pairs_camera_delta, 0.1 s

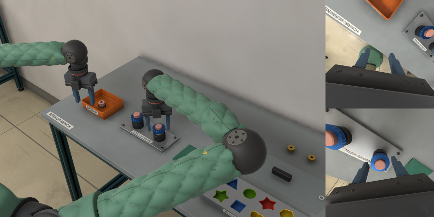R -16 71 1526, 6 80 60, 100 -6 -3, 62. L -296 -31 1525, 6 80 60, 95 15 -29, 52. Camera 1042, -6 -80 -60

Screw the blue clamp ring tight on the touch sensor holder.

R: position x=+0 y=+1 z=+1 rotation rx=+0.0 ry=-0.3 rz=-0.2 | L: position x=+1 y=+0 z=+0
